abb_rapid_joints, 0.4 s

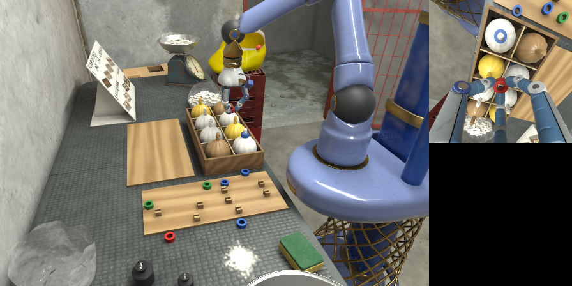R joints 107 32 80 118 -36 61 0, 334 -254 176, 1 0 -100, 99 -15 1, 20, tips 0 -18 146, 16 9 146, -16 9 146. Torso joints 456. Base. Camera 591 661 632, -18 -83 -53, -98 22 -1
MoveAbsJ [106.7,32.0,79.9,118.2,-36.5,60.6,0.0], vmax, fine, tool0;
g_MoveTo 20.4;
Set_thumb [0.0,-17.8,145.8];
Set_index [15.7,8.7,146.2];
Set_middle [-16.3,9.2,145.6];
Set_torso [455.9];
Set_base [0.0,0.0,0.0];

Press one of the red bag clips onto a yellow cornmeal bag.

MoveAbsJ [109.2,33.7,77.4,120.4,-39.5,58.2,-2.0], vmax, fine, tool0;
g_MoveTo 5.4;
Set_thumb [0.0,-7.2,141.1];
Set_index [0.3,0.3,138.2];
Set_middle [-2.7,2.7,138.7];
Set_base [0.1,0.1,0.0];
